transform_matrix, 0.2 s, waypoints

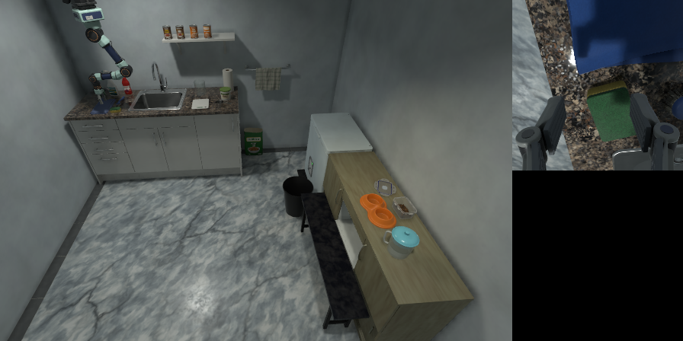R 88 111 230, 0 -1 -100, 69 -72 1, 60. Base. Camera -2721 851 1395, 54 -55 -64, -72 -70 -1
matrix: 0.723 0.691 0.003 0.088 0.691 -0.722 -0.007 0.111 -0.002 0.007 -1.000 0.230; gripper: 0.060
base: 0.000 0.000 0.000

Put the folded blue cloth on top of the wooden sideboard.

matrix: 0.640 0.769 -0.002 0.070 0.769 -0.640 0.000 0.123 -0.002 -0.002 -1.000 0.233
